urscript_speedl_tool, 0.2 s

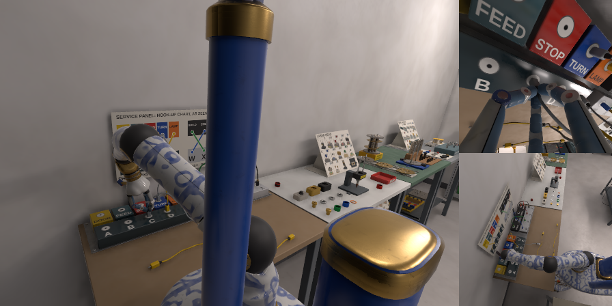R -303 525 871, 23 96 17, 78 -29 55, 3, tips 0 -6 145, 10 7 147, -9 6 147. Base. Camera 611, 2 30 95, 100 -6 0

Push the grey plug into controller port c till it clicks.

speedl(in_tool([-0.005, -0.009, 0.001, 0.00, 0.00, 0.00]), a=5)
rq_move(255)
set_thumb([0.000, 0.000, 0.000])
set_index([0.000, 0.000, 0.000])
set_middle([0.000, 0.000, 0.000])
set_base([0.000, 0.000, 0.00])
